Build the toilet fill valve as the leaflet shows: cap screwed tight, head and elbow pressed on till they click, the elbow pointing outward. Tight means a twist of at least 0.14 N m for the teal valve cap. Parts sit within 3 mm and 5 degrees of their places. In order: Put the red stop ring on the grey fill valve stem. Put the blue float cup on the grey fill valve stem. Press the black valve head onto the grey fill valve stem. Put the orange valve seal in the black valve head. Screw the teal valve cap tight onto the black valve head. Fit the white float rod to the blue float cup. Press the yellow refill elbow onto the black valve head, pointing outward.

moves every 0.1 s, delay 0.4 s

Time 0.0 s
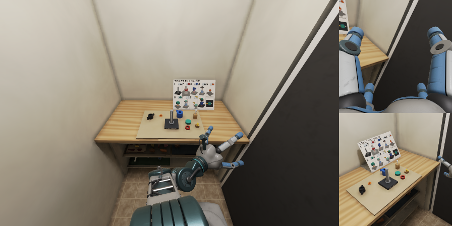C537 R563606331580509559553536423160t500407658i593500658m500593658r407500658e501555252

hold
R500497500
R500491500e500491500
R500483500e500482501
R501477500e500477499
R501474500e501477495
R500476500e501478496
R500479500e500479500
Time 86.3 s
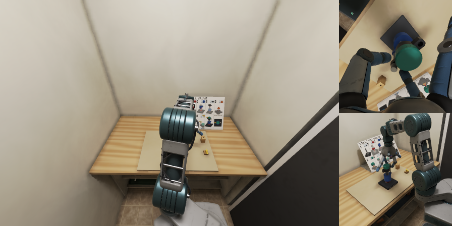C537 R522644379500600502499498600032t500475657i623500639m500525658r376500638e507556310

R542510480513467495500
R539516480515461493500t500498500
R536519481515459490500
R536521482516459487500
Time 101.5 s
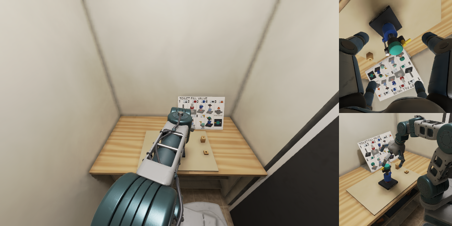C537 R513620364504587550480452585143t500419658i580500658m500581658r419500658e489555260

R502531518481478499500t500511500i488500500m500489500r511500500
R502536514484481500500t500511500i488500500m500489500r511500500
R501541509491489500500t500504500i495500500m500490500r510500500
R500544505t500505500i495500500m500495500r505500500
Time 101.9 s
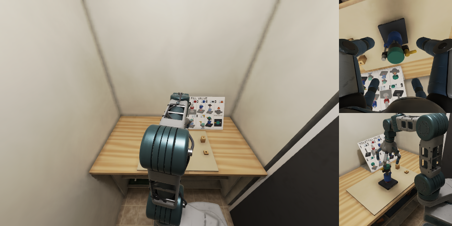C537 R514629374502598519447484583116t500433658i567500658m500568658r432500658e499553288

R500539501t500501500i499500500m500499500r501500500
R500532500t500507499i490500499m500493499r507500499
R500525500t500501500i499500500m500499500r501500500
R500520500t500506499i491500499m500490499r510500499
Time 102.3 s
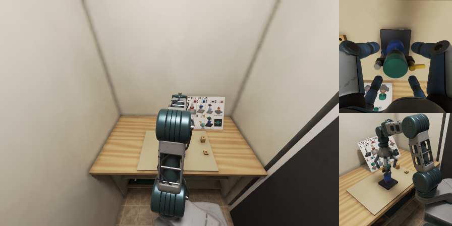C537 R514645379500600500429500571093t500444658i556500658m500556658r444500658e504557310

R500514500t500498500i503500500m500501500r499500500
R500509500500500500500
R500504500
hold
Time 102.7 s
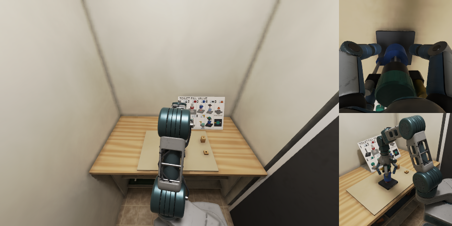C537 R514659379500600500429500571086t500448657i551500657m500553658r447500657e504560316

hold
hold
R501500499t500505500i495500500m500495500r505500500
hold
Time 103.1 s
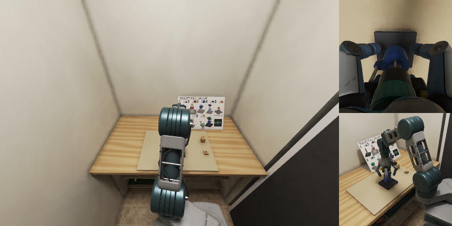C537 R514662380500600500429500571087t500446657i553500657m500553657r447500657e505561318

Rt500505500m500495500
Rt500505500i495500500m500495500r505500500
Rt500505500i495500500m500495500r505500500
Rt500505500i495500500m500495500r505500500
Rt500505500i495500500m500495500r505500500
Rt500505500i495500500m500495500r505500500
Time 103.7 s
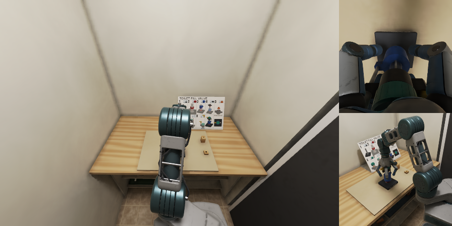C537 R514662379500600500429500571078t500451657i549500657m500549657r451500657e505560317

Rt500505500i495500500m500495500r505500500
Rt500505500i495500500m500495500r505500500
Rt500505500i495500500m500495500r505500500
Rt500505500i495500500m500495500r505500500
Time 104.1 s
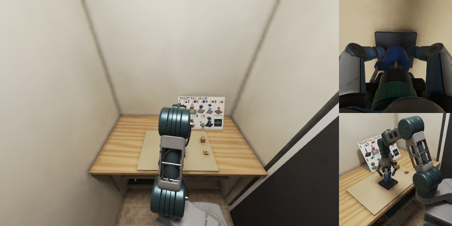C537 R514662379500600500429500571066t500458657i543500657m500543658r457500657e505560317

Rt500505500i495500500m500495500r505500500
R500500500500501500500t500501500i495500500m500495500r505500500
R500500500500503500500t500501500i499500500m500498500r501500500
R500500500500505500500t500505498i493500497m500493497r507500497
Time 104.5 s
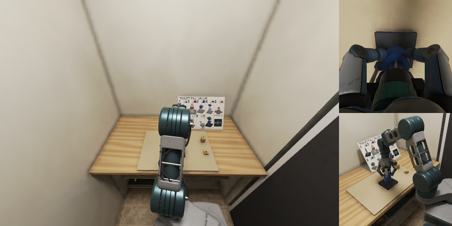C537 R514662379500600500429500571055t500464657i538500657m500537658r463500657e505560317

R500501500500506500500t500510497i487500495m500486495r513500495
R500501500500505500500t500511496i484500494m500484494r516500494
R500500500500503500500
Rt500507498i489500497m500489497r510500497
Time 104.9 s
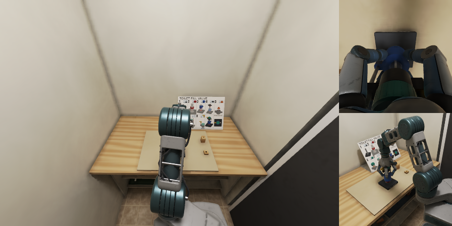C537 R514662379500600500431500572050t500465658i535500658m500535658r466500658e505560317

Rt500502499i497500499m500497499r503500499
Rt500498500i501500500m500501500r499500500
Rt500497500i503500500m500503500r497500500
Rt500495500i505500500m500505500r495500500
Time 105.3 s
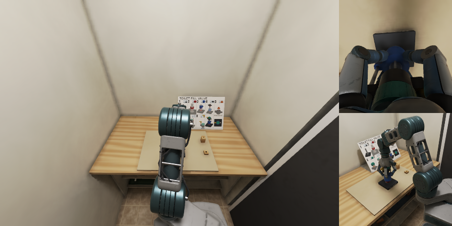C537 R514662379500600500436500577045t500468657i533500656m500532657r468500656e505560317

Rt500483500i517500500m500517500r483500500
Rt500482500i518500500m500518500r481500500
Rt500488500i512500500m500512500r487500500
Rt500497500i504500500r495500500
hold
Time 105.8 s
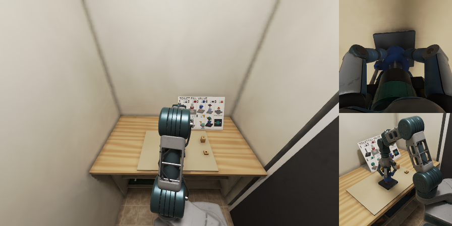C537 R514662379500600500436500577054t500463657i537500657m500536657r464500657e505560317

Rt500501500
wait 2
R501492500t500497500i503500500m500503500r498500500
R501483500
R500473500
R500466500
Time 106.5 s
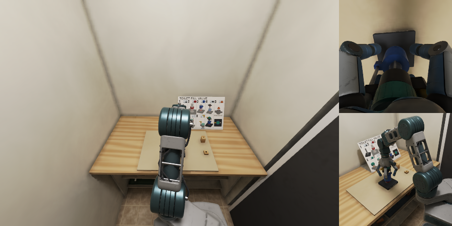C537 R514662379500600500436500577084t500448657i552500657m500552658r448500657e505561317

R500459500r499500500
R500455499501500500500
R500454498506500500500
R500457496512500499500
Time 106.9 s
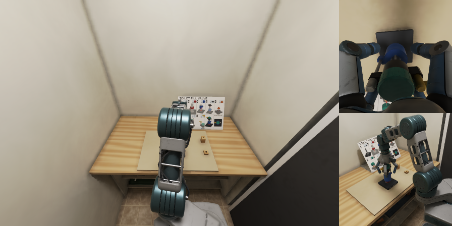C537 R514654379500600501436500577089t500445657i554500657m500554658r446500657e504559315

R499464490518500497500
R498471484521500496500
R496477478521500496500
R496481474521500497500
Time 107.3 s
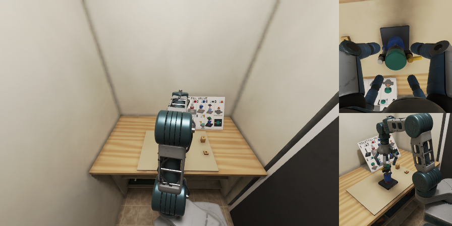C537 R514634379500600507436495577090t500445657i554500657m500554658r446500657e504555306

R496485472521501497500e479505433
R496488472520501497500
R496489474514500497500
R497491479508500498500
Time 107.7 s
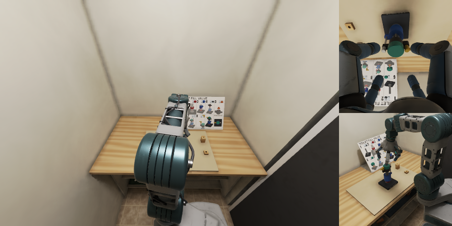C537 R513622372505593537435475572090t500445657i554500657m500554658r446500657e498553281

R499495488
R499499495501500499500
hold
hold
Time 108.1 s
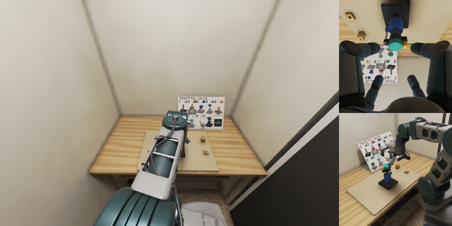C537 R512617362509580559434460564090t500445657i554500657m500554658r446500657e489556255

hold
hold
hold
hold
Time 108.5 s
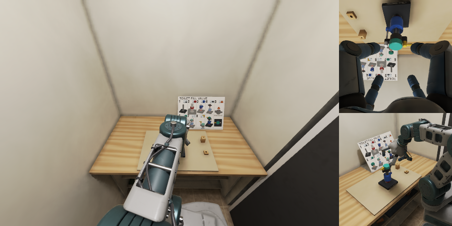C537 R511616359509578561434459563090t500445657i554500657m500554658r446500657e488558250

hold
hold
hold
hold
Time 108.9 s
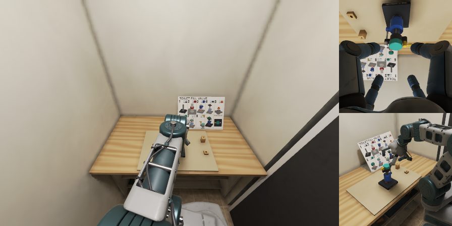C537 R511616359509579561434459563090t500445657i554500657m500554658r446500657e488558250

hold
hold
hold
hold
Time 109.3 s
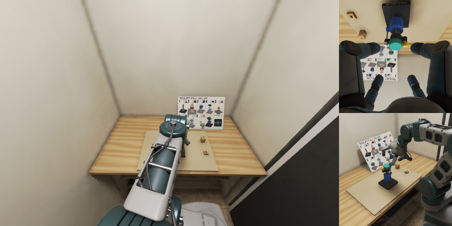C537 R511616359509579561434459563090t500445657i554500657m500554658r446500657e488558250

done
